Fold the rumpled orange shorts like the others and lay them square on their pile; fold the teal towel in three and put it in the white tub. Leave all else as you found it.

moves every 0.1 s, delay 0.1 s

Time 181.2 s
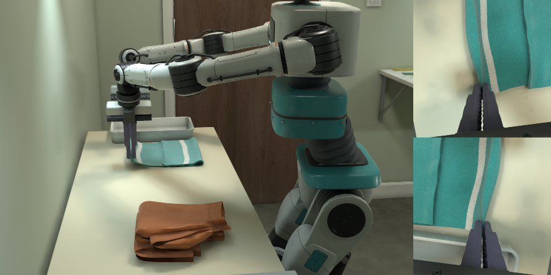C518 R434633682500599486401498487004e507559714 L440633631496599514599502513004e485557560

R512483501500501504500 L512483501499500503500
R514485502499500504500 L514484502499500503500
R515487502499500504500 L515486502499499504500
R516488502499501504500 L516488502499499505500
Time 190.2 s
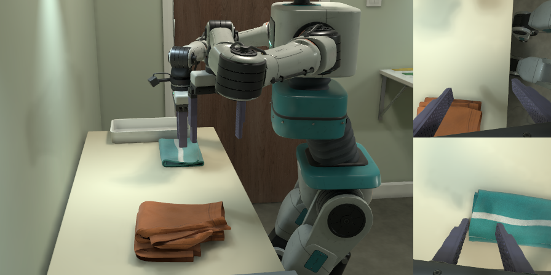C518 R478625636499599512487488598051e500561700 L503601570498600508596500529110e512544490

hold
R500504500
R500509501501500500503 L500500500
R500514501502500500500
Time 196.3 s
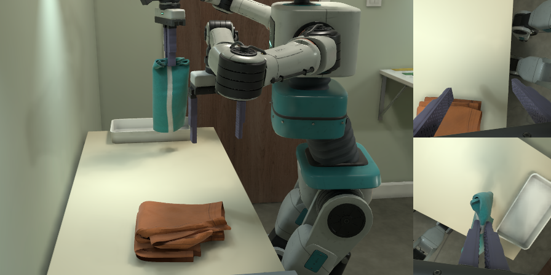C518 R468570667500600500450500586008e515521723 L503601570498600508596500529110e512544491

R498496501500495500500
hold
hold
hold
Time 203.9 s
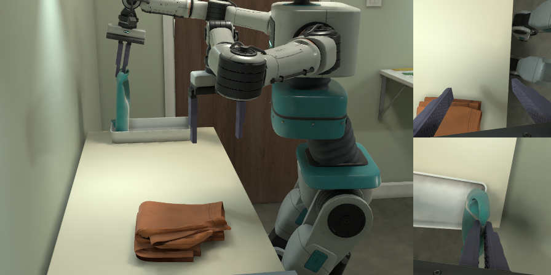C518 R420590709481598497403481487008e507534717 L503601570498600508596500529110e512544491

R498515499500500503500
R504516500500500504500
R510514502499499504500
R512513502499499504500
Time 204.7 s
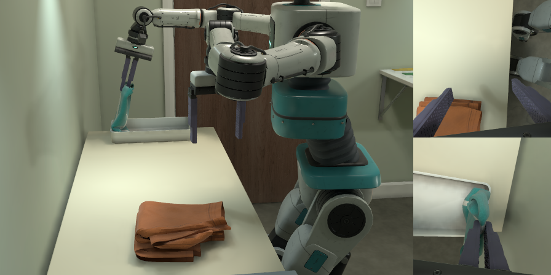C518 R426603710471596497405471487008e519541730 L503601570498600508596500529110e512544491

R512513502499500503500
R512513501499500503500
R513513502
R513513502500499502500
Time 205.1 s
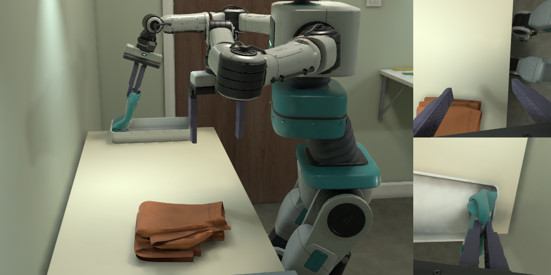C518 R431608711468595496406468488008e526543735 L503601570498600508596500529110e512544490

R513513502500500503500
R513513502
R513512502499500502500
R513513501
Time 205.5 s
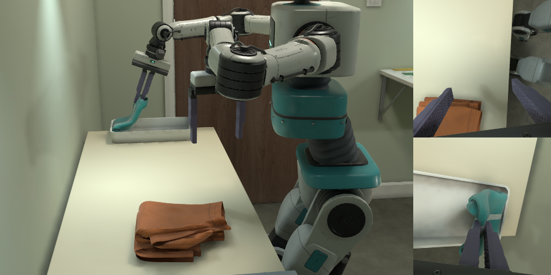C518 R437614712466594496407465488008e532545739 L503601570498600508596500529110e512544490

R513513502500499502500
R513513502500500502500
R513513501
R513513502500500501500
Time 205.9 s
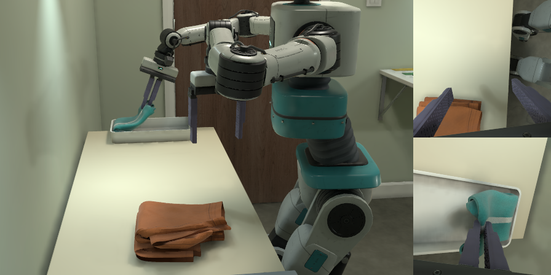C518 R443620712464593495408463488008e538546742 L503601570498600508596500529110e512544490

R514513502
R514512502
R514512502
R515512502
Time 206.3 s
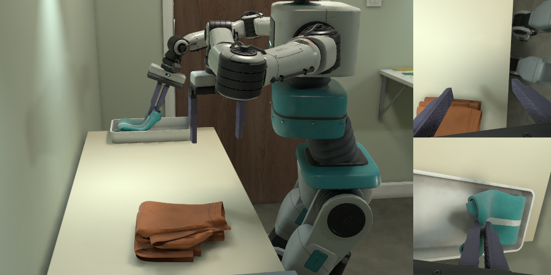C518 R449625713463593495408463488008e543547744 L503601570498600508596500529110e512544491

R515511503
R515512502
R515512502500500499500
R516511502500500498500
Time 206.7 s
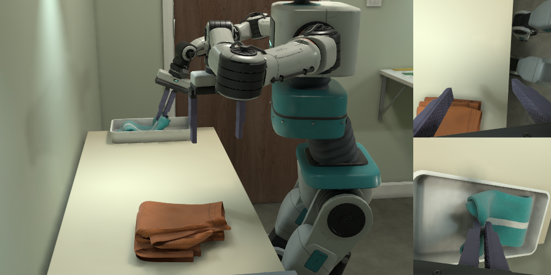C518 R456631714464593496408463488008e548548745 L503601570498600508596500529110e512544491

R516511502500499497500
R515510502500499497500
R514509502501500496500
R511507502501500496500
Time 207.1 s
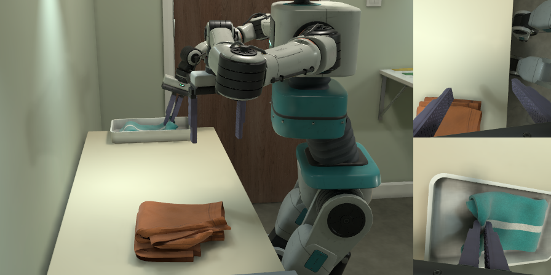C518 R463635715468595496406468488008e550548746 L503601570498600508596500529110e512544491

R508505501500500496500
hold
hold
R501500500
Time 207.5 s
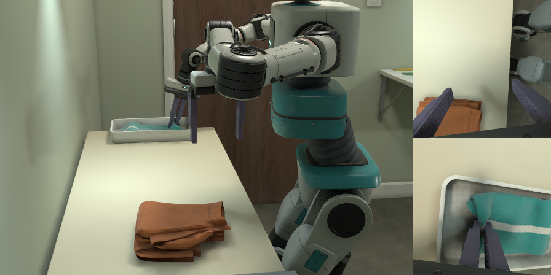C518 R466637715472596496405472488008e550548746 L503601570498600508596500529110e512544491

hold
hold
R501500500501500499500
R502500500501500498500
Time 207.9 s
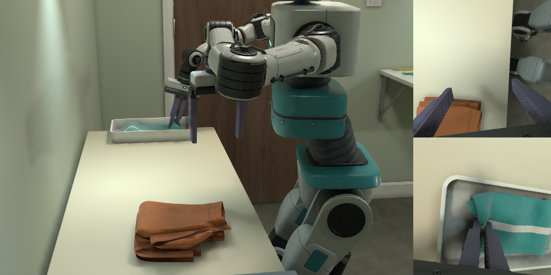C518 R466637715473596496405473488008e550548746 L503601570498600508596500529110e512544491

R504500500500500497500
R505501501500500497500
R505501501501499497500
R506501501501499496500
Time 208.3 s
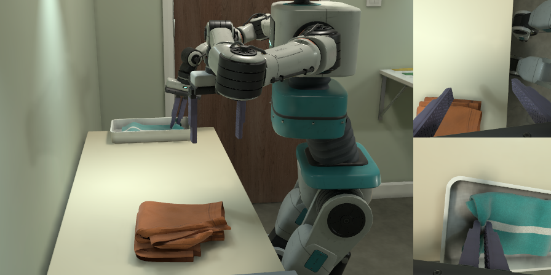C518 R468637716476597497404476487008e550548746 L503601570498600508596500529110e512544491

R505501500
R503501500500500498500
hold
R501500501
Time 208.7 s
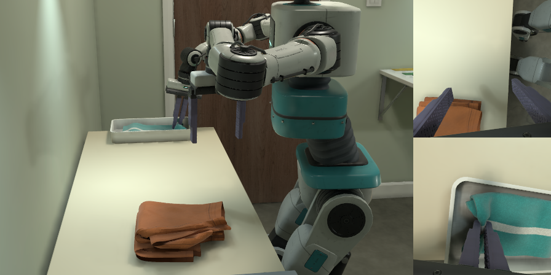C518 R470638716479598497403479487008e549548746 L503601570498600508596500529110e512544491

hold
hold
R500501500500500498500
R500502500501500497500
R500502499501500496500
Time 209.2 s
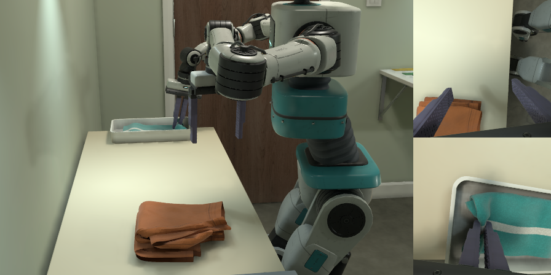C518 R470638716481598498403481487008e548549746 L503601570498600508596500529110e512544491

R501503499501500496500
R501502500500500496500
R501502500500500497500
hold
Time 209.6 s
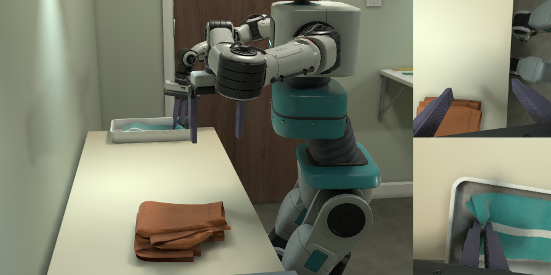C518 R470639716486599498402485487008e546549745 L503601570498600508596500529110e512544491

hold
R500500500500500499500
hold
R500500500500500500520
R500499500
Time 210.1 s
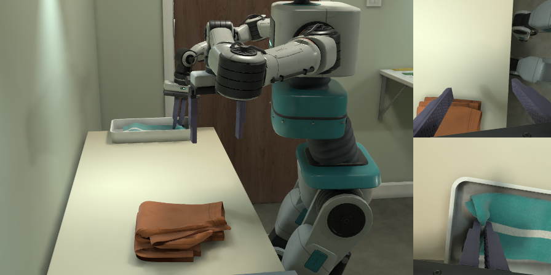C518 R470639716486599498402485487008e545549745 L503601570498600508596500529110e512544491

R501498501
hold
hold
hold
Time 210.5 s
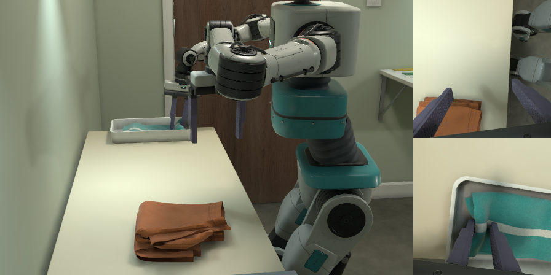C518 R470638716486599498402486487028e546549745 L503601570498600508596500529110e512544491

hold
hold
R500499500500500499510
R500498500500500498518
R500495500501500497500
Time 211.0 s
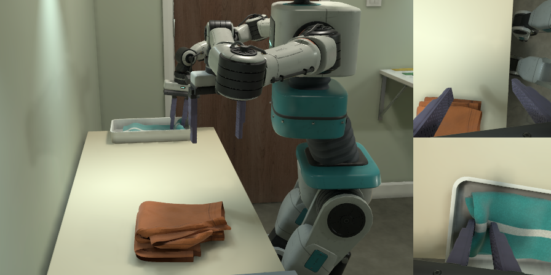C518 R470638716487599498402487487028e545549744 L503601570498600508596500529110e512544491

R500491500
R500488499500500499500
R501486500
R500485500
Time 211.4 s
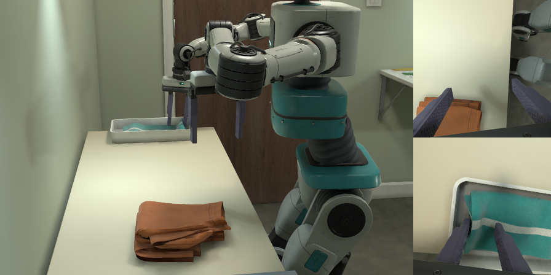C518 R470633716490599499401490487046e545548744 L503601570498600508596500529110e512544491

R499485500
R499486500
R499487500e501494501
R500490500e499494500
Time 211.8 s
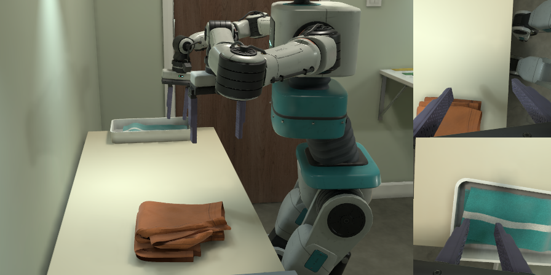C518 R470626716489599499401489487046e545546745 L503601570498600508596500529110e512544491

R500493500
hold
hold
hold
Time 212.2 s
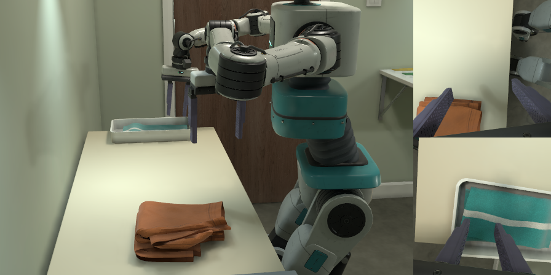C518 R470625716490599499401490487046e545545745 L503601570498600508596500529110e512544491

R493500499500500500495
R486500498500500500487
R479500497500500499500
R473501496500500499492
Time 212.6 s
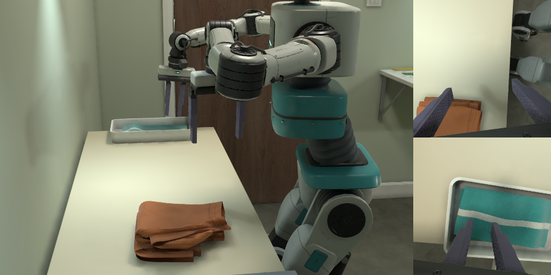C518 R464625715490600498401490487033e540546743 L503601570498600508596500529110e512544491

R468501496500500499500
R465501496501500499494
R464501495501500499500
R464502495501500499497
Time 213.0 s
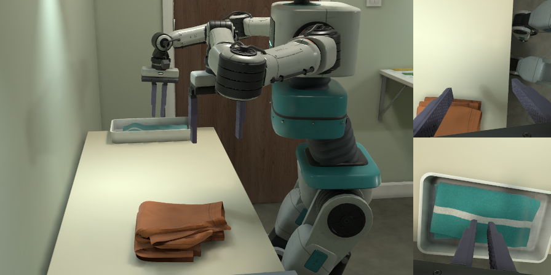C518 R449625713493600499401493487020e525547735 L503601570498600508596500529110e512544491

R464505496501500499500
R465509497
R472514497500500500500
R480518498
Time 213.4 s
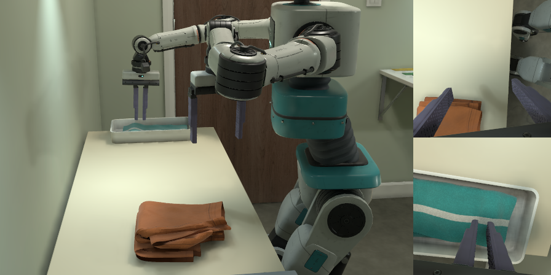C518 R435629711495600499401495487017e512550722 L503601570498600508596500529110e512544491

R488518500
R495515500
R499509500
hold
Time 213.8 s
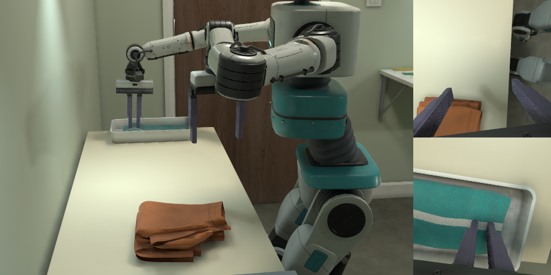C518 R431636711495600499401494487017e509553718 L503601570498600508596500529110e512544491

R500500501501500500497
hold
hold
R500500500500500500509
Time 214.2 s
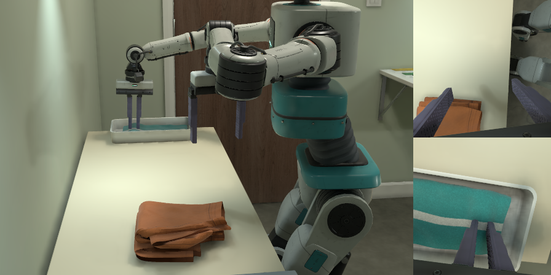C518 R431636711495600500401495487017e508553718 L503601570498600508596500529110e512544491

hold
hold
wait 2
R500501500
R500503500
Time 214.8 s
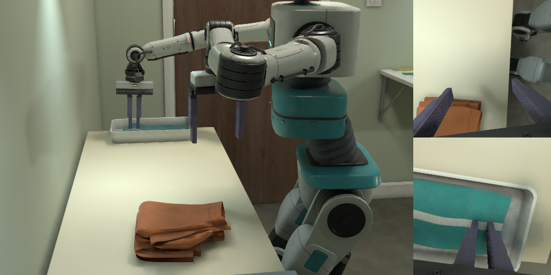C518 R431636711495600500401495487016e508553718 L503601570498600508596500529110e512544491

R499504500
R499505500
R499506499
R499507499
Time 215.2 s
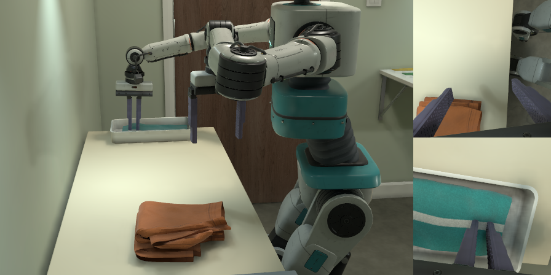C518 R431638711495600500401495487015e508554717 L503601570498600508596500529110e512544491

R499506500
R499506500
R499506500
R499505500
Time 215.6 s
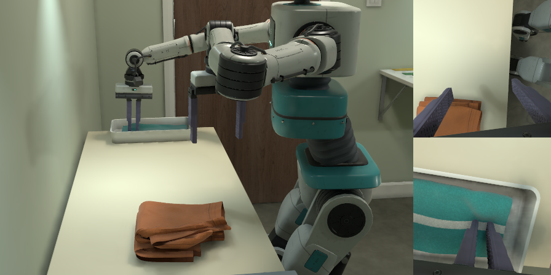C518 R431639711495600500401495487015e507555716 L503601570498600508596500529110e512544491

hold
hold
hold
R500499500
R500492500500500500506
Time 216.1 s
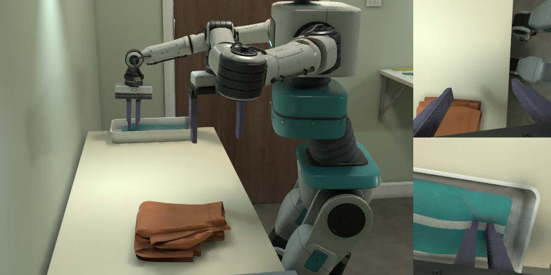C518 R430639711495600500401495487016e507555716 L503601570498600508596500529110e512544491

R500484500
R500477500500500500518
R502472499
R503470499499500500521
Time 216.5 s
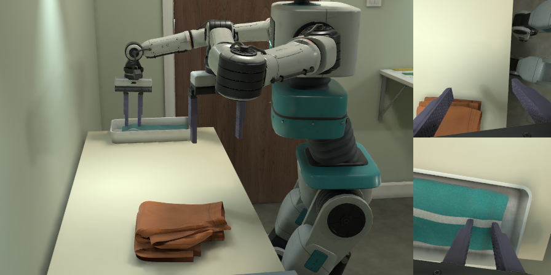C518 R431630711495600500401495487034e508551718 L503601570498600508596500529110e512544491

R508470498
R512471496500500500521e509482514
R515473495e510483514
R518475494500500499517
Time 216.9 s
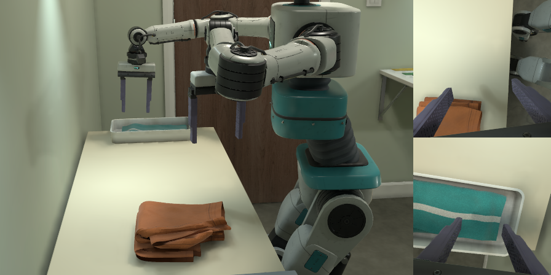C518 R436617709494600500401494487075e513544725 L503601570498600508596500529110e512544491

R520477494
R522480493499500499512
R522484493
R520487493500500500506
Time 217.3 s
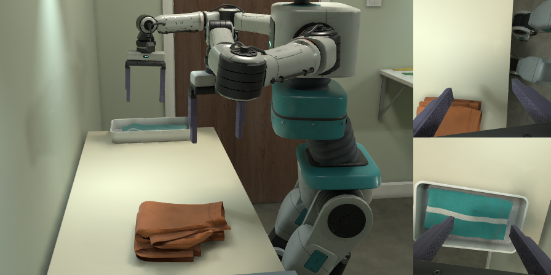C518 R445608706494600499401494487104e520540731 L503601570498600508596500529110e512544491

R516491494
R512494496
R507497498
hold
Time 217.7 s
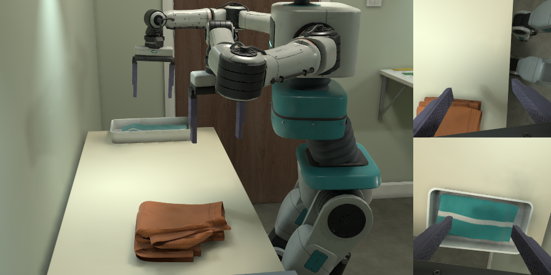C518 R450605704494600500401494487110e524539734 L503601570498600508596500529110e512544491

hold
hold
hold
hold
